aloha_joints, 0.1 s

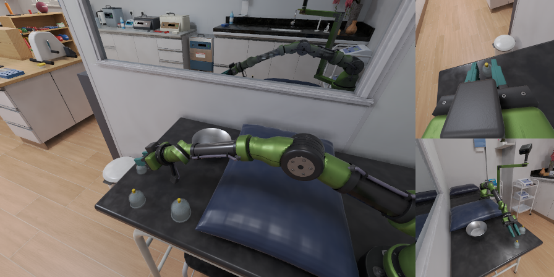R joints -37 69 4 46 -21 6 15, 609 488 82, 67 54 -50, 62 -78 0, 30. Camera 59 466 559, 73 -31 -61, -39 -92 0
[-0.650, 1.210, 0.067, 0.805, -0.365, 0.102, 0.261, 0.32]

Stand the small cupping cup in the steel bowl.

[-0.631, 1.376, 0.165, 0.524, -0.412, 0.241, 0.140, 0.32]
